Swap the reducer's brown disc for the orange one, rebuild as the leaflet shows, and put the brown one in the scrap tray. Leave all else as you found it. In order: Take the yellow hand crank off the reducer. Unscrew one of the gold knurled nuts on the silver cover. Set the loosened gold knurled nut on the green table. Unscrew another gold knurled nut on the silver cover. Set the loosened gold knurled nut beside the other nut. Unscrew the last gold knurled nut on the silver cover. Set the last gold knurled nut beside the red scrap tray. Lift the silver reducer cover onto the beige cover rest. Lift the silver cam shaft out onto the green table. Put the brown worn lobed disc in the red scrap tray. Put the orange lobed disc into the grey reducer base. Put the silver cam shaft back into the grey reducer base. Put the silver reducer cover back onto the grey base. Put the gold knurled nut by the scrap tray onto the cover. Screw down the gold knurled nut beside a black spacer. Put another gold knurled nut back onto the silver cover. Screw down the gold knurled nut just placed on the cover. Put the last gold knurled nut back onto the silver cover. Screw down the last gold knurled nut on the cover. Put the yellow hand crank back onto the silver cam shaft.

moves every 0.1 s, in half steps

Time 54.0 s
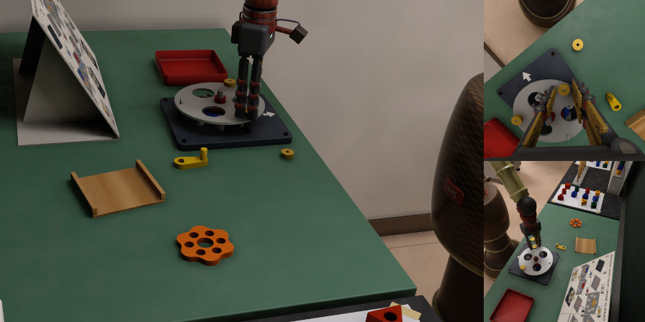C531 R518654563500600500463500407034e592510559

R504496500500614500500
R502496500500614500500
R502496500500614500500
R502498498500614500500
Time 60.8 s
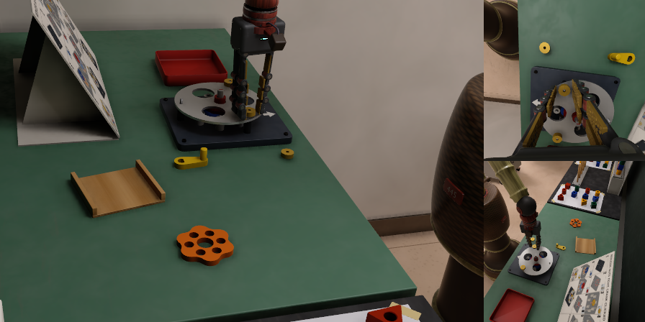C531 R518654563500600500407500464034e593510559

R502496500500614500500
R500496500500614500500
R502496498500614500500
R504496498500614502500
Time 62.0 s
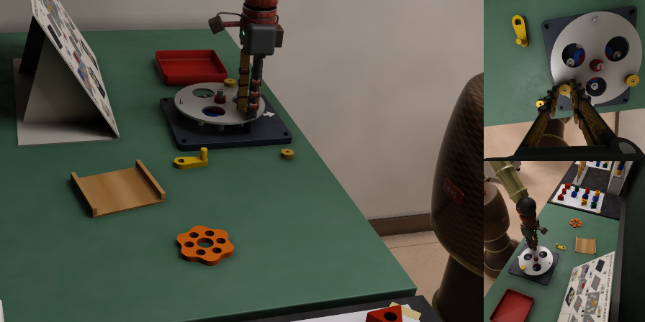C531 R518654563501600499481501598023e593510559

hold
R502496498500454500500
R502496498500410500500
R502496498500388500500
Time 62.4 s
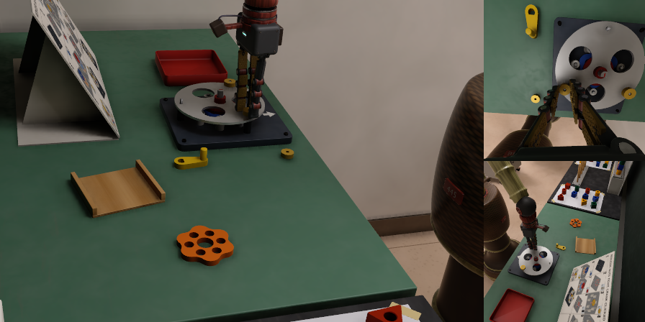C531 R518654564501600500452501588023e592511559

R502496498500386500500
R502496498500386500500
R502496498500386500500
R502496498500386500500
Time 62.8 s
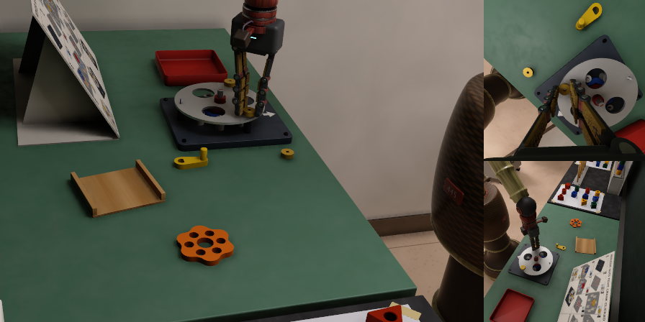C531 R518654564501600500403501524023e592511559

R502496496500386500500
R502496496500386500500
R502496496500386500500
R504496496500386500500
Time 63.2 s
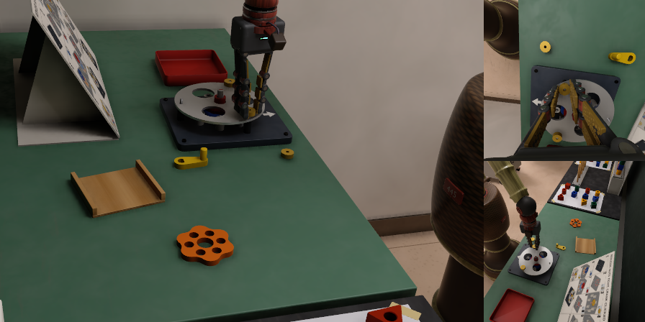C531 R518654564500600501416500446023e593510559

R504496496500386500500
R504496496500386500500
R504496496500386498500
R504496496500386498500
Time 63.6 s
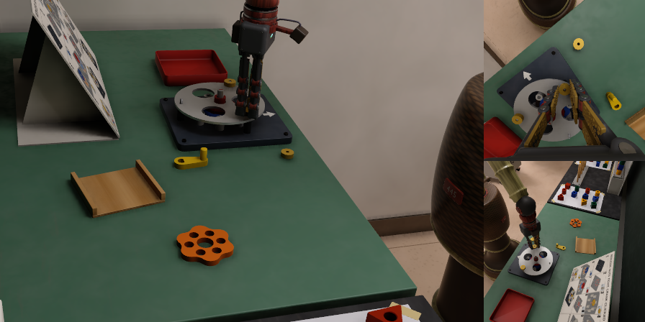C531 R518654564499600501473500404023e593510559

R504496496500386498500
R504496496500386498500
R506496497500386498500
R506496497500384500500
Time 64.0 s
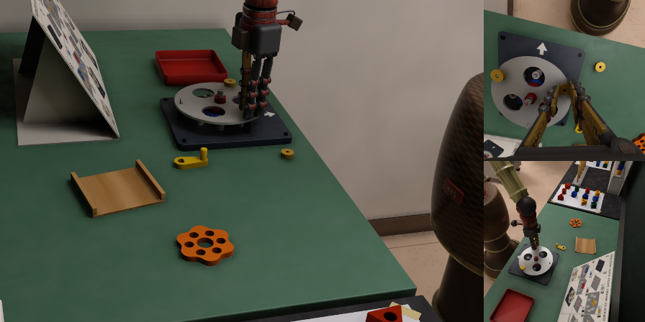C531 R518654564500600500560500420023e593510559

R506498497500386500500
R506498497500386500500
R506498499500386500500
R506498499500386498500
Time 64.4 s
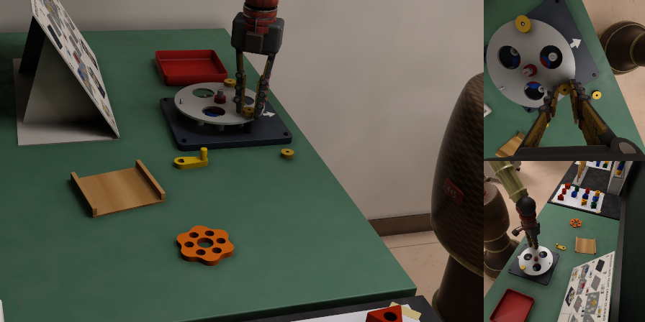C531 R518654564499600500600501490023e593510559

R506498499500386500500
R506498499500386500500
R504498498502386500514
R504498498502386500511
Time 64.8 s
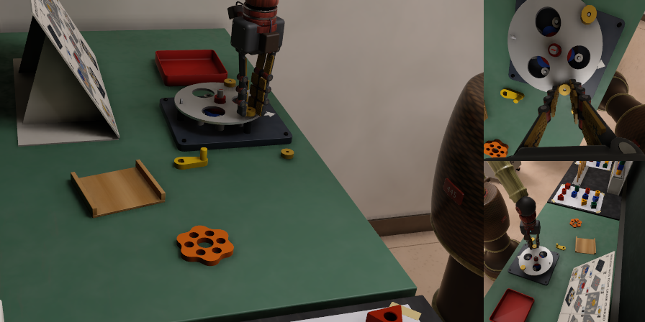C531 R518654563500600500575501566023e593510559

R504498498500394500500
R504496498500432498500
R504496500500480500500
R500494500500540500500
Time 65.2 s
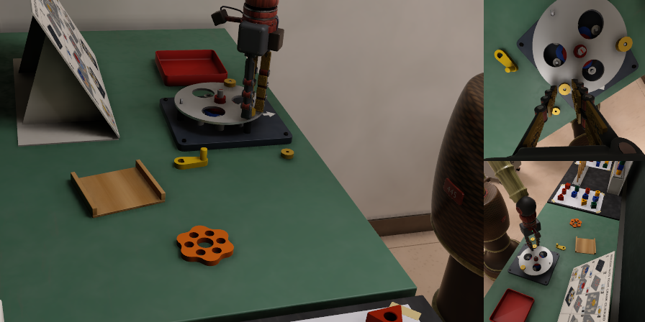C531 R518654563500600500533500594032e593510559

R502496500500588500500
R502496498500610500500
R502496498500614500500
R502496500500614500500
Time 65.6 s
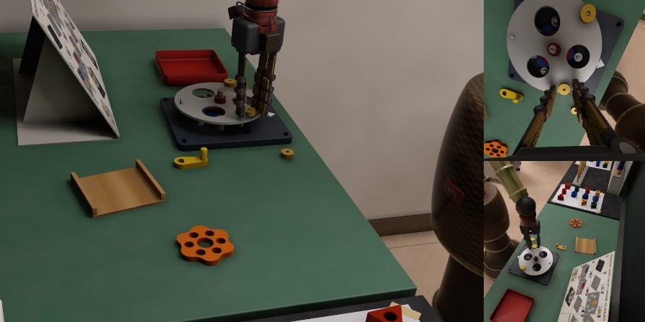C531 R518654563500600499587500549034e593510559

R502496500500614500500
R502498500500614500500
R502496498502614500500
R502496498502614500500
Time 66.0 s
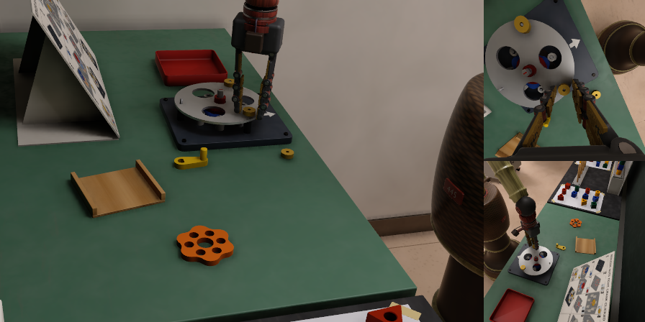C531 R518654563500600500595500470034e593510559

R502496498500614500500
R502496500500614500500
R502496500500614500500
R502496498500614502500
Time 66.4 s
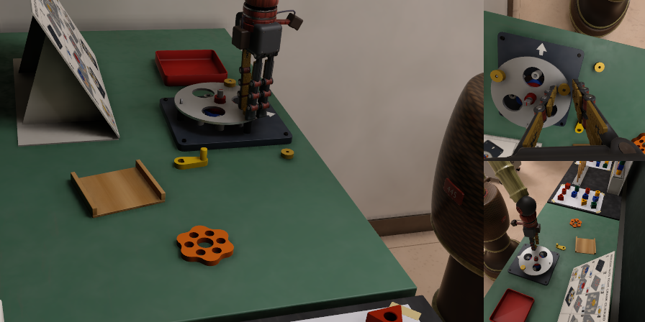C531 R518654563500600500543500410034e593510559

R504498498500614502500
R504496500500614500500
R502496500500614500500
R502496500500614500500
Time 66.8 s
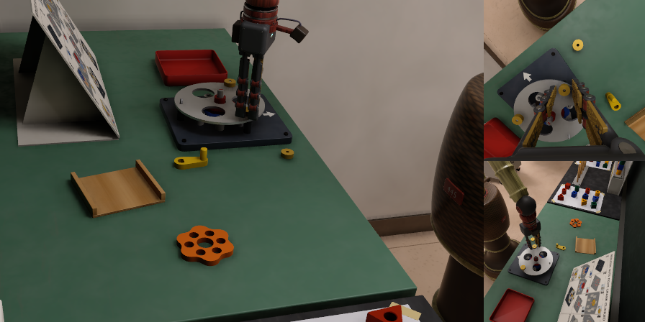C531 R518654563500600500463500407034e593510559

R502498498500614500500
R502496498500614500500
R502496498500614502500
R504496500500614502500
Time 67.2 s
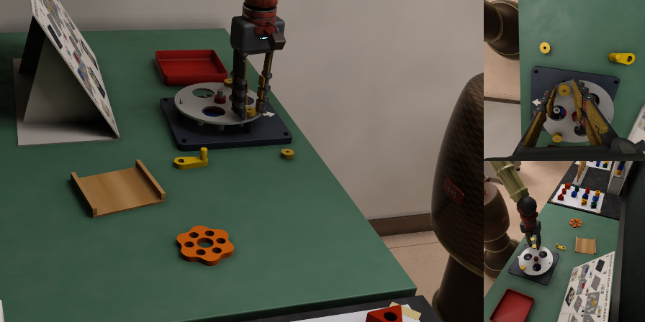C531 R518654563500600500407500464034e593510559

R504496500500614500500
R502496500500614500500
R502498498500614500500
R502498498500614500500
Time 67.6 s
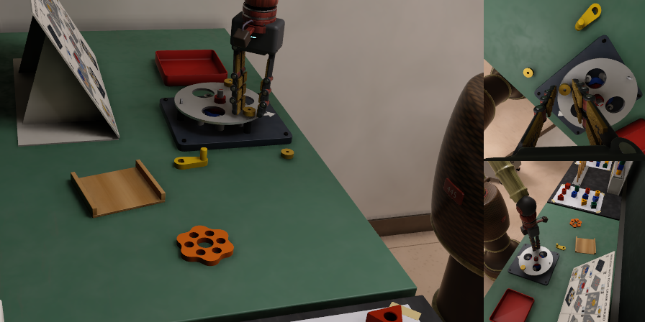C531 R518654563501600500410501544034e593510559

R502496498500614502481
R502496498500614502500
R504496498500606500500
R502496500500568500500
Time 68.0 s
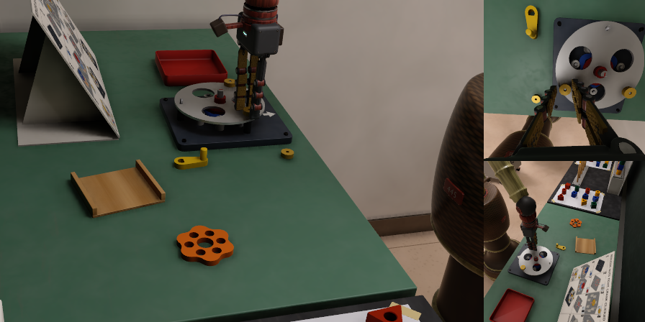C531 R518654563500600500470500595030e593510559

hold
R502496498500504500500
hold
hold
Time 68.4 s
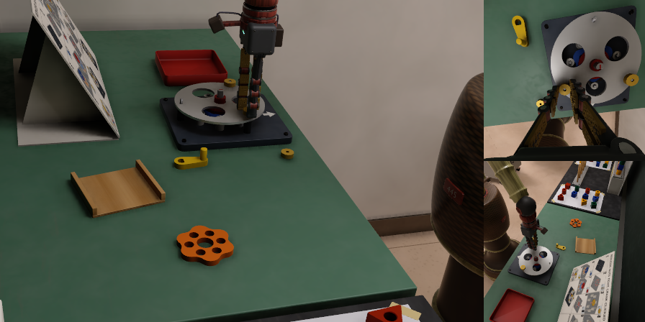C531 R518654563501600500481500598023e593510559

hold
R502496498500454500500
R502496498500408500500
R502496498500386500500
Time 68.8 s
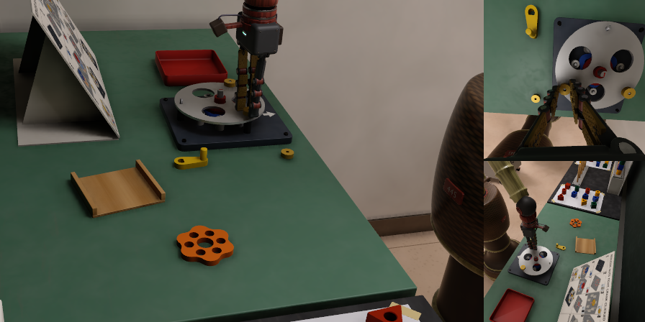C531 R518654564501600500452500588023e593511559

R502496498500386500500
R502498498500386500500
R502498498500386500500
R502498498500386500500
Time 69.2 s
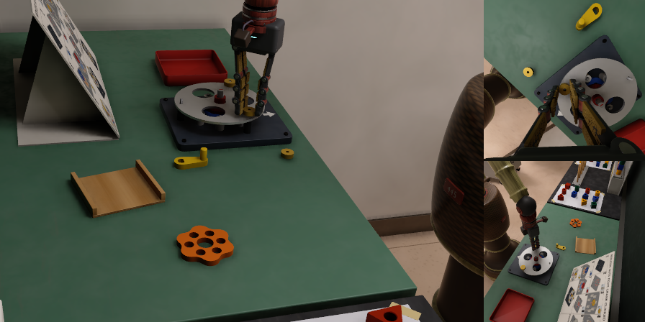C531 R518654564501600501403500524023e593511559

R502498496500386500500
R502498496498386500500
R502498496498386500500
R502498496500386500500
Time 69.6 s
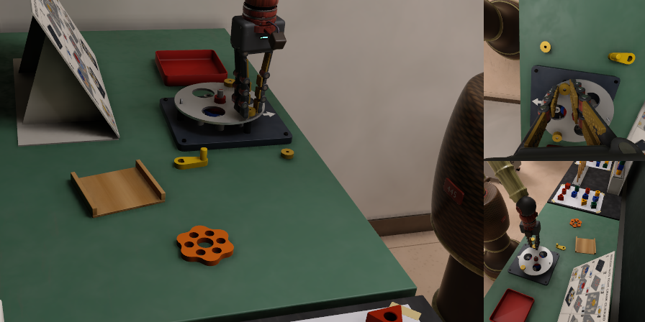C531 R518654564500600500416500445023e593510559

R504498496500386500500
R504498496500386500500
R504498496500386500500
R504498496500386498500
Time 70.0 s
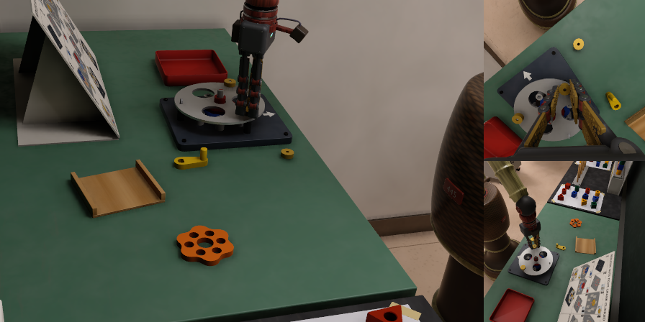C531 R518654564499600500483500401023e593510559

R504498496500386498500
R504498496500386498500
R506498497500386500500
R506498497500386500500
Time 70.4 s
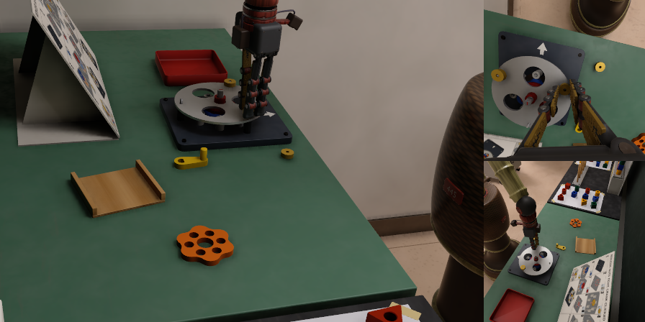C531 R518654564499600500561500420023e593510559

R506498497500386500500
R506498497500386498500
R506498499500386498500
R506498499500386500500
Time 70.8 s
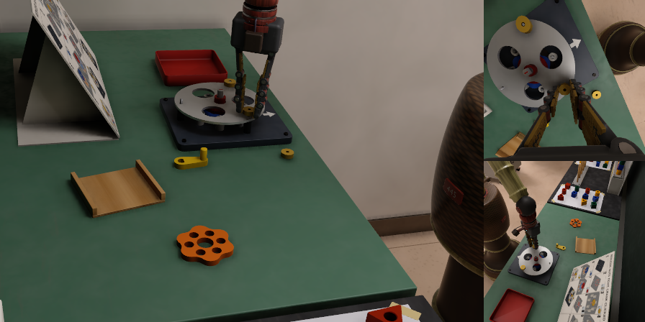C531 R518654564500600500600500490023e593510559

R506498499500386500500
R506498499500386500500
R504498498500386500514
R504498498500386500511
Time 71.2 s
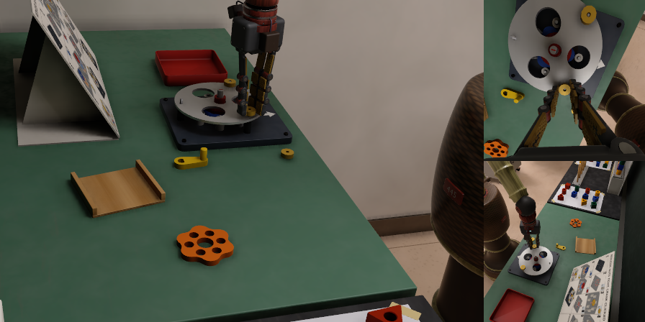C531 R518654563500600499581501558023e593510559

R504498498500392500500
R504498498500432500500
R504496500502480500500
R502494500502542500500
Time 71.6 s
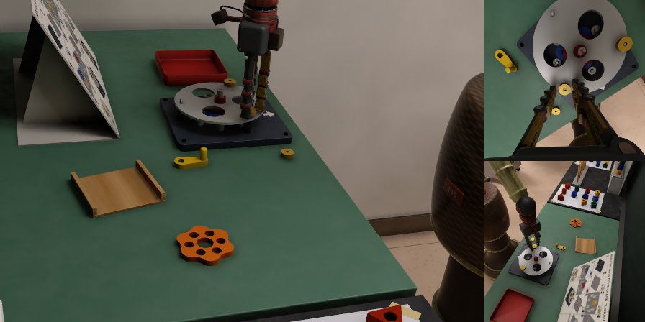C531 R518654563500600500534500594034e593510559

R502496498500588500500
R502496498500610500500
R502498500500614500500
R502496500500614502500
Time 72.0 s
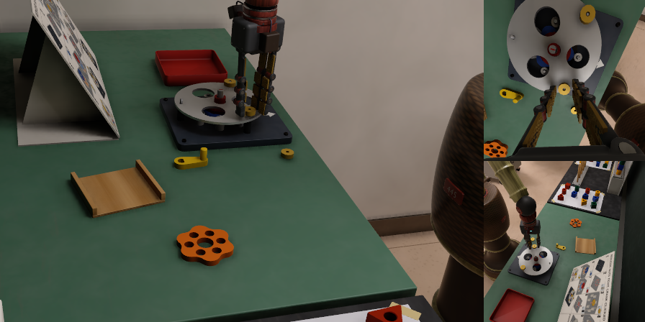C531 R518654563500600500581500558034e593510559

R502496500500614502500
R502496498500614500500
R502496498500614500500
R502498498500614500500
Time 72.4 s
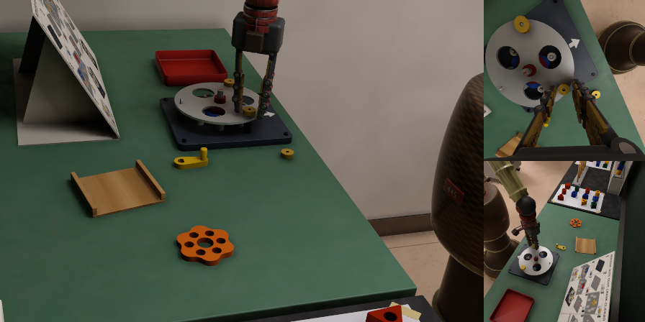C531 R518654563500600500595500470034e593510559

R502496500500614500500
R502496500500614500500
R502496500500614500500
R502496498500614500500
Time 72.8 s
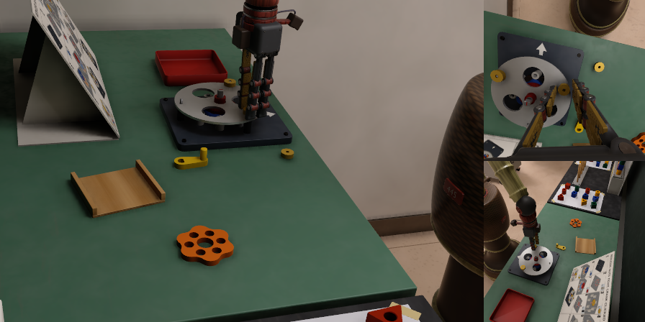C531 R518654563500600500543500410034e593510559

R502496498500614500500
R502496500500614500500
R504498500500614500500
R504498500500614500500
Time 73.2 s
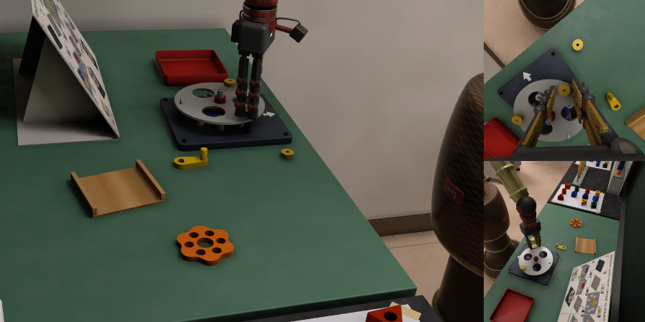C531 R518654564500600500463500407034e593510559

R504496498500614500500
R502496498500614500500
R502496498500614502500
R502496500500614500500
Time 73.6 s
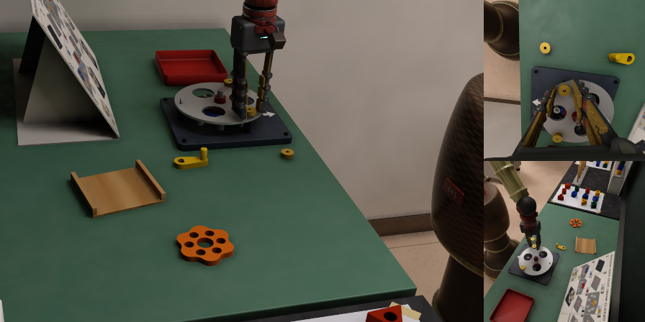C531 R518654563500600500407500464034e593510559

R504496500500614500500
R502496498500614500500
R502498498500614500500
R502496498500614500500
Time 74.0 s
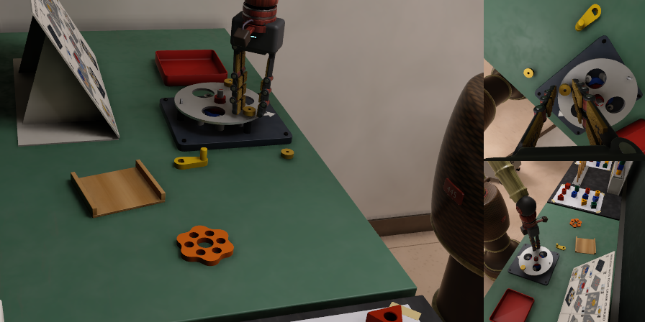C531 R518654563501600500410501544034e593510559

R502496500500614500481
R502496500502614500500
R502496500502606500500
R504498498500568502500
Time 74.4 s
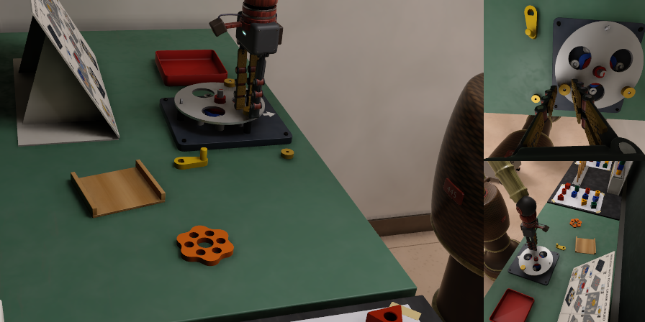C531 R518654564501600500470500595029e593511559

R504496498500526502500
Re478494498
Re476494498
Re478496498
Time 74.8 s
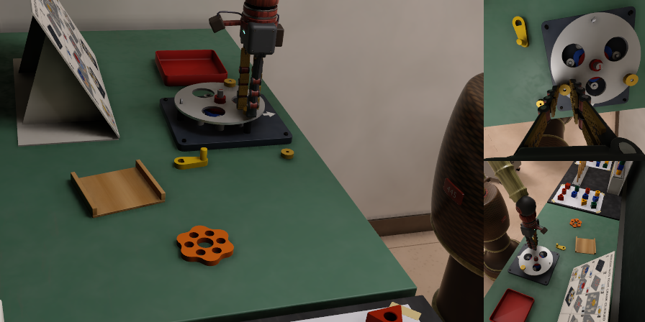C531 R518654563500600500481500598023e593510559

Re482500500
Re482502498
R504496498500500500490
Re482500500
hold
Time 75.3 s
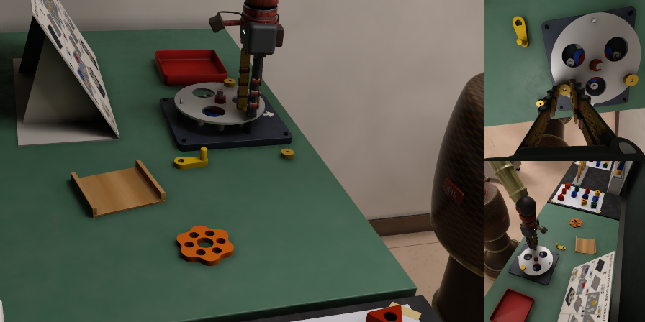C531 R518654563500600500481500598023e592509559

hold
R504496498500454500500
R504496498500408500500
R502496498500386500500
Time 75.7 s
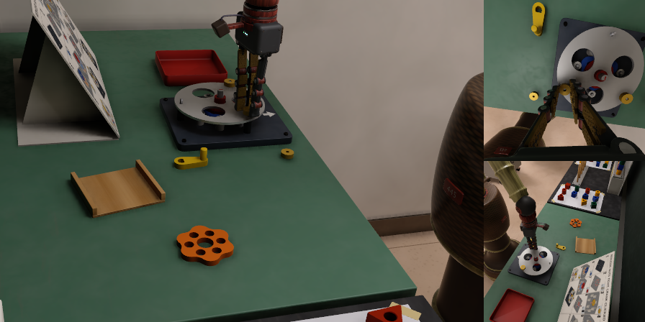C531 R518654564500600500443500582023e592509559

R502498498500386500500
R502498498500386500500
R502498498500386500500
R502498498502386500500
